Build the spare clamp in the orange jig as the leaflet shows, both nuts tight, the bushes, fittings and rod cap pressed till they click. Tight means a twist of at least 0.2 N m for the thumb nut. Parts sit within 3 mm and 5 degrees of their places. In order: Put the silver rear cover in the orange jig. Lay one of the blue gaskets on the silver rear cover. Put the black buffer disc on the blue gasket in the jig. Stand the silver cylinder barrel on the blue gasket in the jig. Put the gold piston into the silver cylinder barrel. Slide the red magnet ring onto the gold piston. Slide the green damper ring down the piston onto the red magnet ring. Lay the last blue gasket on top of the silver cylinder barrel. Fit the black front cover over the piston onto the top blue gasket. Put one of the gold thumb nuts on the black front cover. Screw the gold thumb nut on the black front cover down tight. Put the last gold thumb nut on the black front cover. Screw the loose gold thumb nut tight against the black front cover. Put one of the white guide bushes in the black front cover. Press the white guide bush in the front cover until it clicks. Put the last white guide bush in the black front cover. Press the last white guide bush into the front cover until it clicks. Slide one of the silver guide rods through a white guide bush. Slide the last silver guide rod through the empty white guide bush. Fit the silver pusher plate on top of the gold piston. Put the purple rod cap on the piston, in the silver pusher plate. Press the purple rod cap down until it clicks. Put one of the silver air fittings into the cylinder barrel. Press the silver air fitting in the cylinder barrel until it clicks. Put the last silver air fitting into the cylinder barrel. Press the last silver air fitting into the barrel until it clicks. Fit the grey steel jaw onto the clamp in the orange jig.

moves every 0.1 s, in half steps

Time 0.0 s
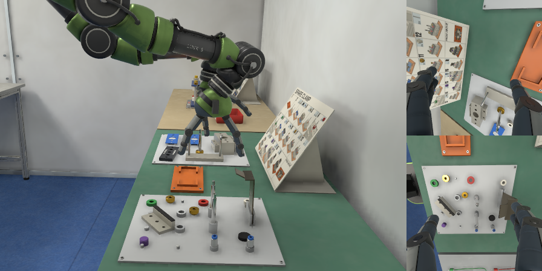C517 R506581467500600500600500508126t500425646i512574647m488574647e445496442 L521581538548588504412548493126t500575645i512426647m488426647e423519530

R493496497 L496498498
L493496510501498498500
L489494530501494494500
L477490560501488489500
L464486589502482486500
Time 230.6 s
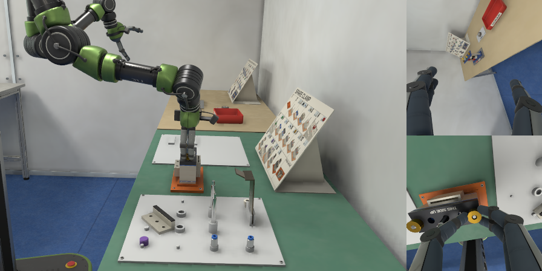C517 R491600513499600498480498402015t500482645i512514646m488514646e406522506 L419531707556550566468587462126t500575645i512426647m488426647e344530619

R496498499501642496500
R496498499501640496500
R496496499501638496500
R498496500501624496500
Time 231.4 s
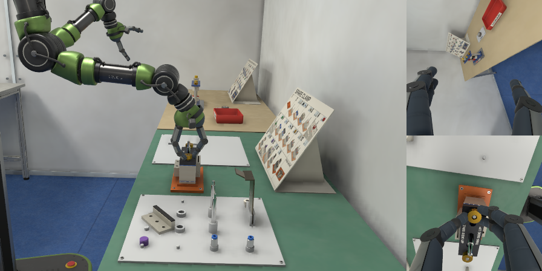C517 R491600513500600500402500480015t500482645i512514646m488514646e388528510 L419530706556550566468587462126t500575645i512426647m488426647e344530619

hold
hold
hold
R498498500500498500500t500516494i500489496m500488495
R498498500500494500500t500505499i500496499m500496499
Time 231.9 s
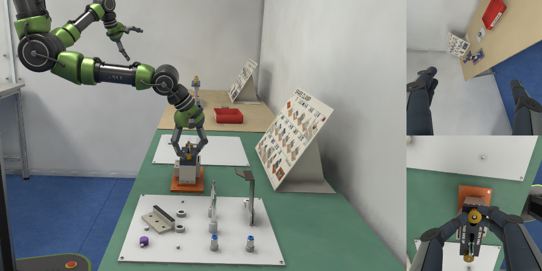C517 R491600513500600500402500480016t500482645i512514646m488515646e388528510 L419530706556550566468587462126t500575645i512426647m488426647e344530619

R498496500500484500500t500499500i500501500m500501500
R498492500500474500500t500498500i500502500m500502500
R498490500500464500500t500497500i500503500m500503500
R498488498500450500500t500497500i500504500m500504500
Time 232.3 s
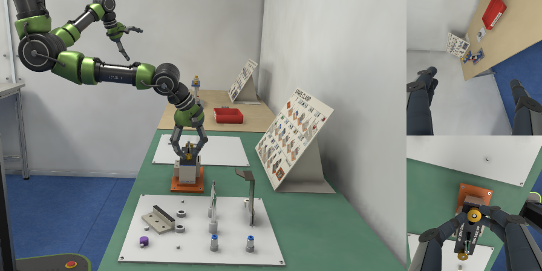C517 R491599513500600500406500466022t500478645i512518647m488517647e389528510 L419531706556550566468587462126t500575645i512426647m488426647e344530619

R498490498500422500500t500495500i500507500m500506500
R498494498500394500500t500496500i500505500
R500496500502374500500t500499500m500504500
R502498500502362500500
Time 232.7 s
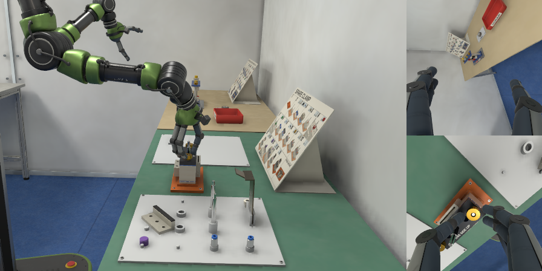C517 R490599513499600499439498421031t500475645i512523647m488523647e394527508 L418531707556550566468587462126t500575645i512426647m488426647e344530619

R502498500502358500500
R500496500502358500500
R498496500502358502500
R498496500502358502500
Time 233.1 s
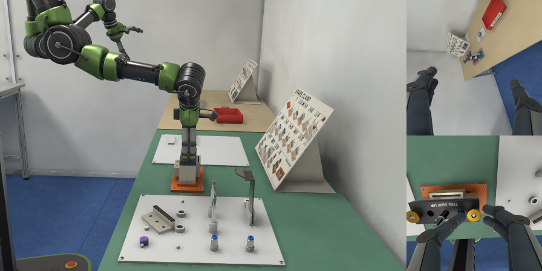C517 R491599513501600499504499400030t500476645i512523647m488523647e407522506 L419531706556550566468587462126t500575645i512426647m488426647e344530619

R498496500502358502500
R498496500501358504500
R498496500499358504500
R496496501499358504500
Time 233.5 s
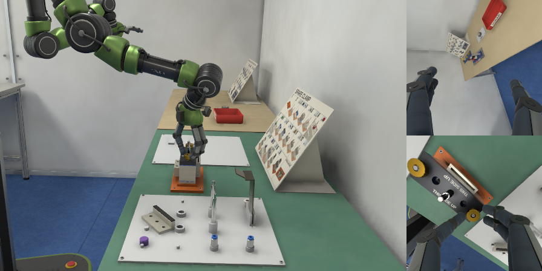C517 R491598513501600500574499433030t500476645i512523647m488523647e422514506 L419530706556550566468587462126t500575645i512426647m488426647e344530619

R496498501498358502500
R496498501498358502500
R496498501498358502500
R494496501498358502500
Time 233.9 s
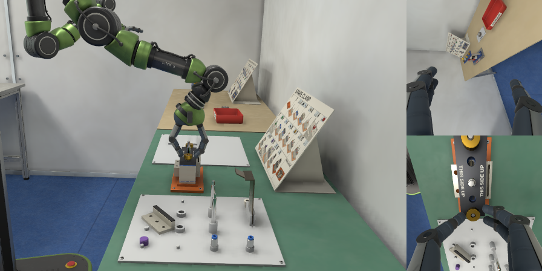C517 R491599513501600501599499515030t500476645i512523647m488523647e428510511 L419531706556550566468587462126t500575645i512426647m488426647e344530619

R496496499498358500500
R496498499498358500500
R496498499498358500500
R496498499496358501500
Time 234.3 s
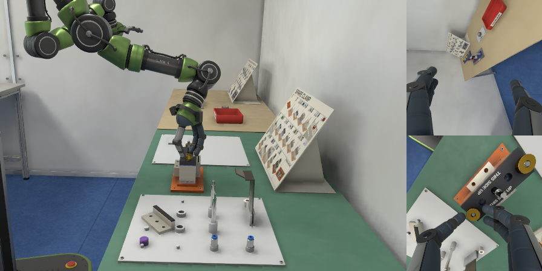C517 R491598513500600501559499581030t500476645i512523647m488523647e421514516 L419531707556550566468587462126t500575645i512426647m488426647e344530619

R496498499496358499500
R496498499498358498500
R496498499498358498500
R498498498498358498500
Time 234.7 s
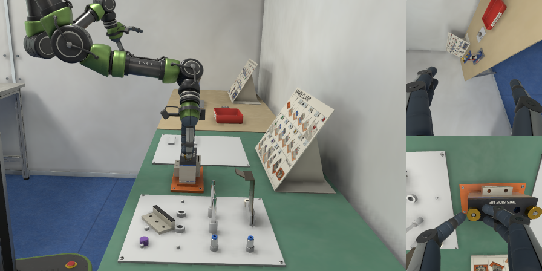C517 R491598513499600501484499599030t500476645i512523647m488523647e407522516 L419531707556550566468587462126t500575645i512426647m488426647e344530619

R498498498498358498500
R498498498500360498500
R498498498502362498500
R500498498501366496500
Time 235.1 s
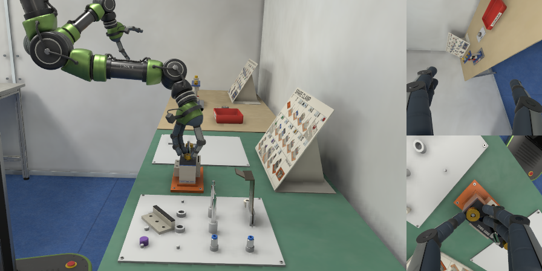C517 R490598513498600500419498558030t500476645i512523647m488523647e394527513 L419531707556550566468587462126t500575645i512426647m488426647e344530619

R502500498501388496500
R502504498501414494500
R502508498501442496500
R500508498502464498500
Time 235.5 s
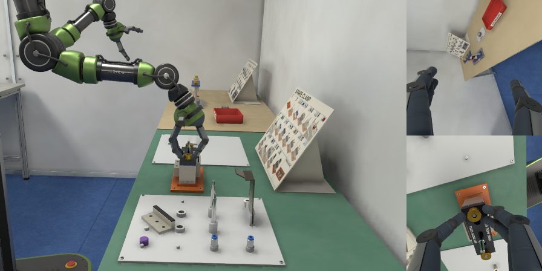C517 R491599513500600499401500515030t500476645i512523647m488523647e388528511 L419531706556550566468587462126t500575645i512426647m488426647e344530619

R500506500502480498500
hold
R498500498500496500500
hold
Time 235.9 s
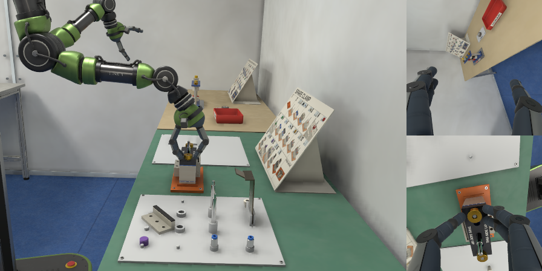C517 R491600513500600500400500508030t500476645i512523647m488523647e388528511 L419531707556550566468587462126t500575645i512426647m488426647e344530619

hold
hold
R498498500500502500500t500505500i500494500m500495500
hold
R498498500500504500500t500505500i500494500m500495500
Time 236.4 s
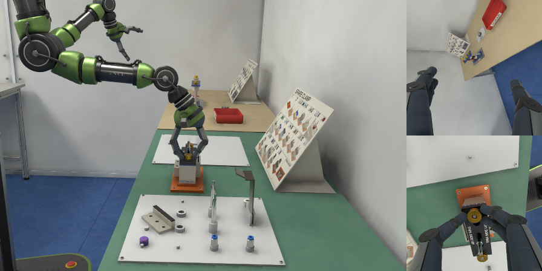C517 R491600513500600500400500509023t500479645i512519647m488520647e388528511 L419531707556550566468587462126t500575645i512426647m488426647e344530619

R498498498500504500500t500505500i500494500m500495500
R498498498500506500500t500499500i500494500m500495500
R496500499500508500500t500499500i500499500m500495500
R498500498500514500500t500505498i500496498m500497499
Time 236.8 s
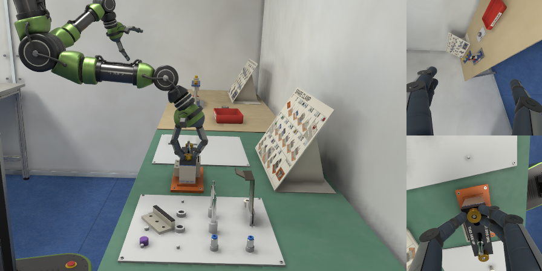C517 R491600513500600500401500512020t500478646i512516647m488516647e388528511 L419531707556550566468587462126t500575645i512426647m488426647e344530619

R498502498500524500500t500514495i500491496m500493497
R500500500500544500500t500522491i500486494m500488494
R498500500500566500500m500487495
R496500501500594500500t500521491i500485494m500486494
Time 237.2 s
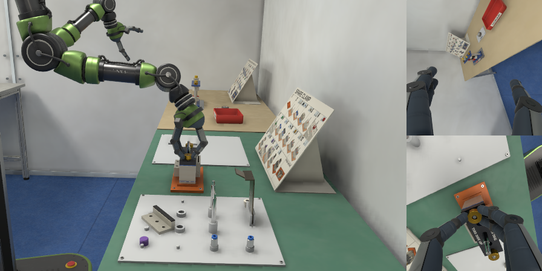C517 R491600513499600500407499537016t500482645i512514646m488515646e390528512 L419531706556550566468587462126t500575645i512426647m488426647e344530619

R496498501500616498500t500521491m500485494
R498498500500632498500
R498498500498638498500
R498498500498640498500
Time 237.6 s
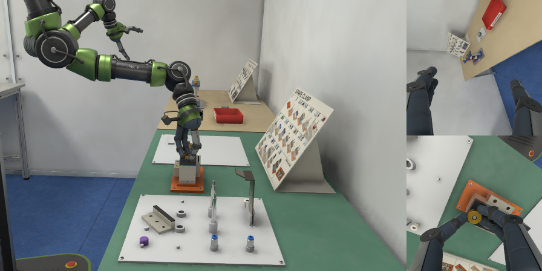C517 R490600513500600501454499589015t500482645i512513646m488515646e397526514 L419530706556550566468587462126t500575645i512426647m488426647e344530619

R500498500498640500500
R500498500498640500500
R500498500498642502500
R500498500498642502500
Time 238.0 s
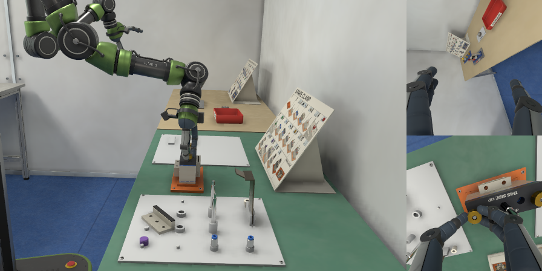C517 R490600513501600501530499595015t500482645i512513646m488515646e412520517 L418530707556550566468587462126t500575645i512426647m488426647e344530619

R500498500498640502500
R500498500500640502500
R500496498500640502500
R500496498500640502500
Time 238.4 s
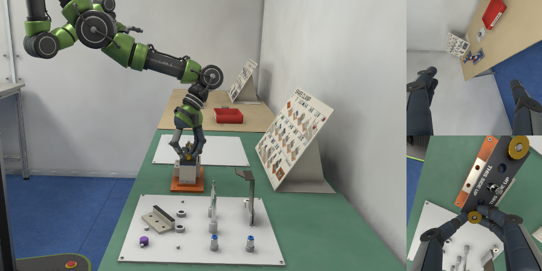C517 R491600513501600500583499555015t500482645i512513646m488515646e425512515 L418531707556550566468587462126t500575645i512426647m488426647e344530619

R500496498500640502500
R500496498502640502500
R500498498502642500500
R498498498502642500500
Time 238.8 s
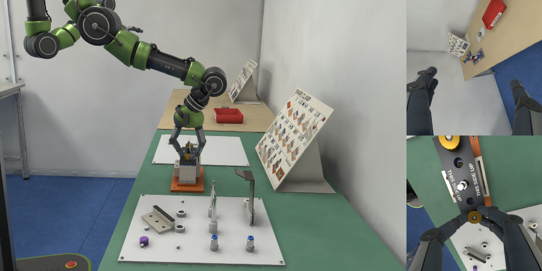C517 R491600513501600499598499481015t500482645i512513646m488515646e428509510 L419531707556550566468587462126t500575645i512426647m488426647e344530619

R497496496502642500500
R497498496504640499500
R497498496504640499500
R497498496504642499500
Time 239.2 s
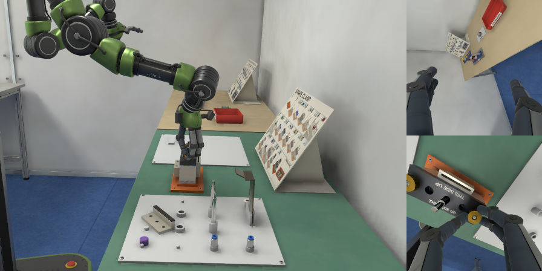C517 R491600513500600499557499418015t500482645i512513646m488515646e419516506 L419531707556550566468587462126t500575645i512426647m488426647e344530619

R495498497502642500500
R496496499502642500500
R496496499502642498500
R496498499502642498500
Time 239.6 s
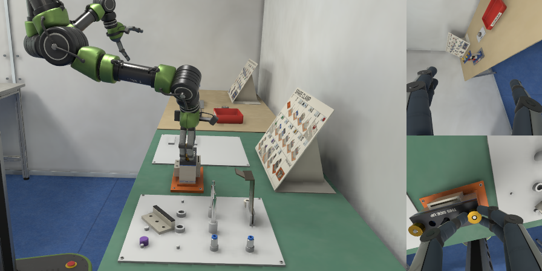C517 R491600513499600498482498402015t500482645i512513646m488515646e405523506 L419531707556550566468587462126t500575645i512426647m488426647e344530619

R496498499501640496500
R494496499501638496500
R494496499501634496500
R496496501501614496500
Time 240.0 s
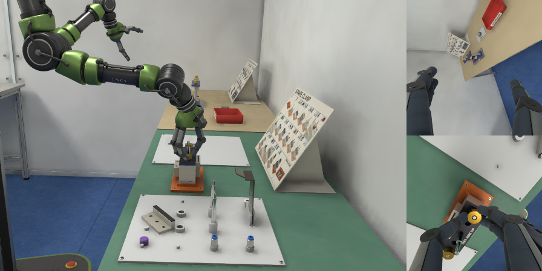C517 R491600513498600499414498449015t500482645i512513646m488515646e392527508 L419531707556550566468587462126t500575645i512426647m488426647e344530619

R498496500501590496500
R498496500501558496500
hold
R498496500
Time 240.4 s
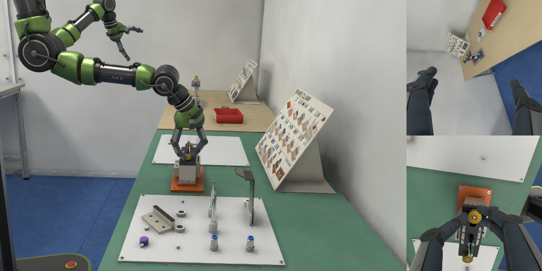C517 R491600513500600500402500479015t500482645i512513646m488515646e388528510 L419530706556550566468587462126t500575645i512426647m488426647e344530619

hold
hold
hold
R498496500500498500500t500512496i500492497m500491497
R498496500500494500500t500501500i500499500m500499500
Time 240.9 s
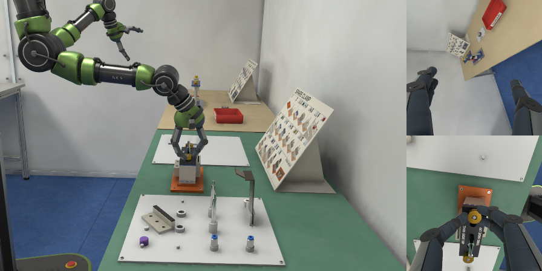C517 R491600513500600500402500479016t500481645i512514646m488515646e388528510 L419530706556550566468587462126t500575645i512426647m488426647e344530619

R498494502500486500500t500499500i500501500m500501500
R498490500500474498500t500498500i500502500m500503500
R498488500500464498500t500497499i500503499m500504499
R498486500500450500500t500496500i500507500m500506500
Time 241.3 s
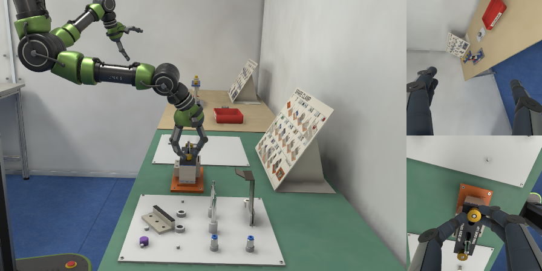C517 R491599513500600500406500466022t500478645i512517646m488518646e389528509 L419530706556550566468587462126t500575645i512426647m488426647e344530619

R498490500500422500500t500495500i500508500
R498494500500394502500t500498500i500506500
R500496498502372500500
R502498500502362500500t500501500m500501500
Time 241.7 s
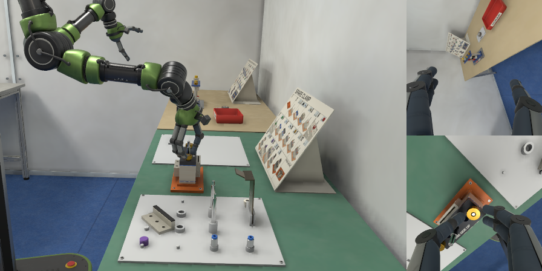C517 R490599513499600499440498420031t500475645i512523646m488522646e394527508 L419531707556550566468587462126t500575645i512426647m488426647e344530619

R502498500502360500500
R500496500502358500500m500501500
R500496500502358502500
R498496500502358502500
